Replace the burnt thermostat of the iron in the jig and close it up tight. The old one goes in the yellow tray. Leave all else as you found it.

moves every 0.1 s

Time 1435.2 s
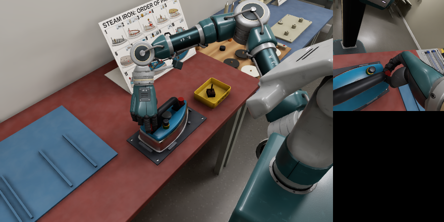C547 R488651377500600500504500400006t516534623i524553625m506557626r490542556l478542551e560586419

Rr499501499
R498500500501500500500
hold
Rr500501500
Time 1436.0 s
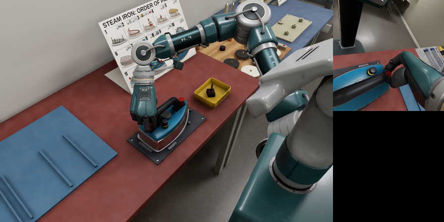C547 R488651378500600500502500400004t515534623i523549624m506557626r490543556l478542551e560586419

hold
hold
hold
hold
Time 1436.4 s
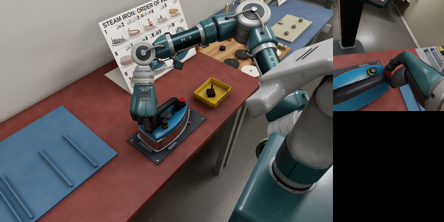C547 R488651378500600500502500400005t514533623i523548624m506557626r490543556l478542551e560586419

hold
hold
hold
hold
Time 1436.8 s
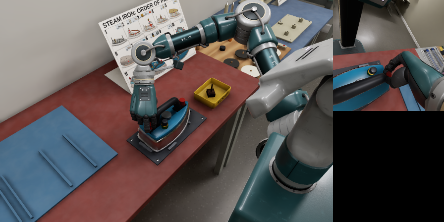C547 R488651378500600500502500400004t515533623i523548624m506556626r490543556l478542551e560586419

hold
hold
hold
hold
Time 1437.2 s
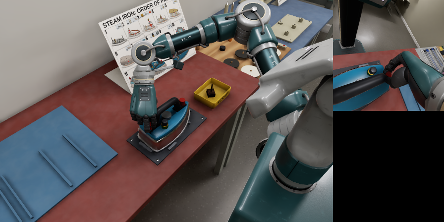C547 R488651378500600500502500400004t515533624i523548624m506556626r490543556l478542551e560586419

hold
hold
hold
hold
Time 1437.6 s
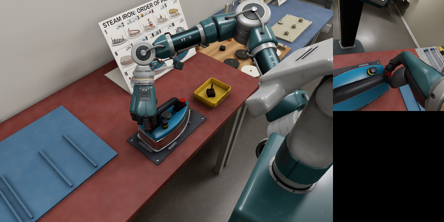C547 R488651378500600500502500400005t515532624i523548624m506556626r490543556l478542551e560586419

Rm500492497
hold
hold
hold
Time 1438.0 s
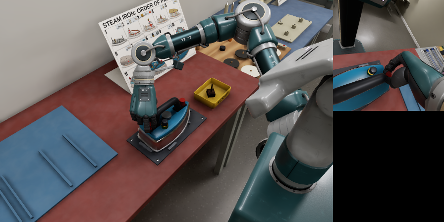C547 R488651378500600500502500400005t515532624i523548624m506556626r490543556l478542551e560586419

hold
hold
hold
Ri500499500
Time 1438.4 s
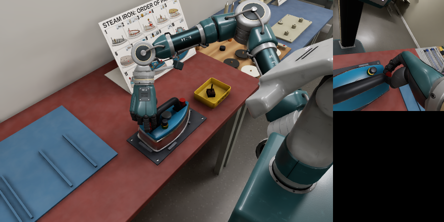C547 R488651378500600500502500400005t515532624i523548624m506556626r490543556l478542551e560586419

hold
hold
hold
Rt501510498
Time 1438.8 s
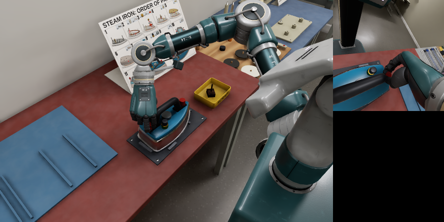C547 R488651378500600500502500400004t515532624i523548624m506556626r490543556l478542551e560586419

Rt501508498i500503500m500495497r500499501l501499501
Rt500501500i501511502m500503499r500499505l501499504
Rt500496501i501517502m500509500r500497509l501498508
Rt500494500i500515501m500510500r500498508
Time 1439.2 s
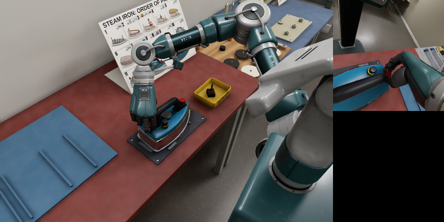C547 R487651378499600500502500400013t515530624i524558625m506560625r490541561l478540555e560586419

Ri500509500
Rt500498500
hold
hold
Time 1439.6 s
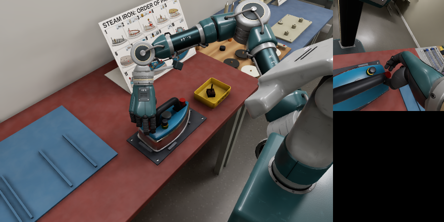C547 R487651378500600500502500400025t514527624i524567625m506567625r490540566l479539559e560586419

R501500499500494500500
R500500498500486500500
R499499498500482500500
R499499498500482500500
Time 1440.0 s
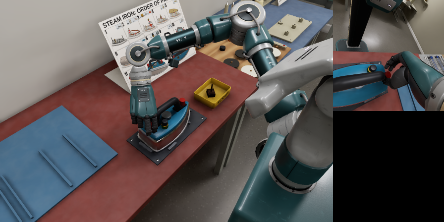C547 R487651378499600500519500402025t515526625i524567625m506567625r490540566l479539559e556587418

R500499499500482500500
R501500499500482500500
R500500498501481500500
R500499498501481500500
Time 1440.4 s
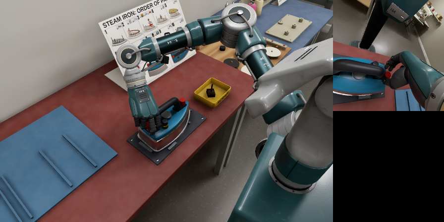C547 R487651378499600500545500411026t516526625i524567625m506567625r490540566l479540559e550588417

R499499498500482500500
R500500498500482500500t498502499
R500500498501482500500
R500500498501482500500
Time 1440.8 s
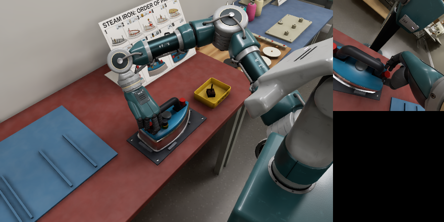C547 R487651378499600500568501426026t515526624i524567625m506567625r490540566l479540559e544588414

R500500498500481500500e486498492
R500499498500481499500t499502500
R499499498500482500500
R500500498500483500500t499503500
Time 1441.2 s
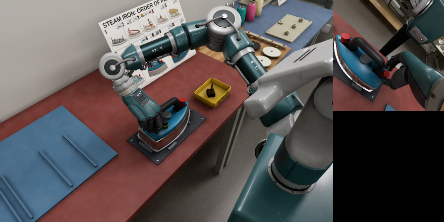C547 R487650378499600500585500448025t515526624i524567625m506567625r490540566l479540559e538588411

R501500498501488500500
hold
hold
hold
R500500499500500500500i500496500m500496500
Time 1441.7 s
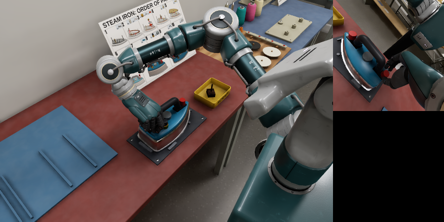C547 R487651378499600500591501457025t514527625i524567625m506567625r490540566l479540559e537587410

Rt501501500i500495500m500495500
Ri500495500m500495500
Ri500495500m500495500
Ri500495500m500495500
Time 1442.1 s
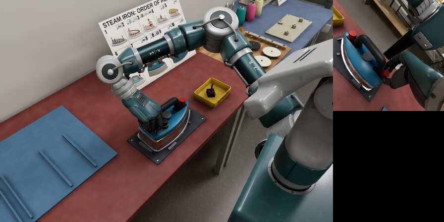C547 R487651378499600500591501458019t515527625i524561625m506561625r490540566l479540559e537588410

Ri500495500m500495500
Ri500494500m500495500
Ri500499500m500495500
R500499499500503500500i499500499m500495500
